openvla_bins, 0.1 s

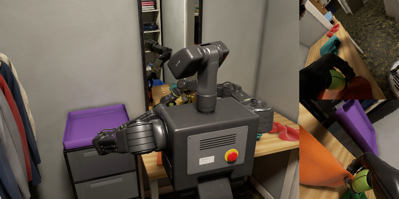R 104 87 1439, 2 78 63, -99 11 -10, 6, tips 16 40 122, 20 61 125, 4 60 125, -13 56 122, -27 58 109. L 179 224 1126, 8 91 40, -97 17 -18, 0, tips 10 -44 122, 24 -50 124, 4 -59 126, -13 -50 122, -28 -52 109. Base. Camera 1580, -6 -92 -40

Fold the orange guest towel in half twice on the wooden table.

130 127 128 126 130 127 0 128 128 128 128 128 128 128 128 128 128 128 128 128 128 128 133 128 129 127 127 130 0 128 128 128 128 128 128 128 128 128 128 128 128 128 128 128 128 128 128
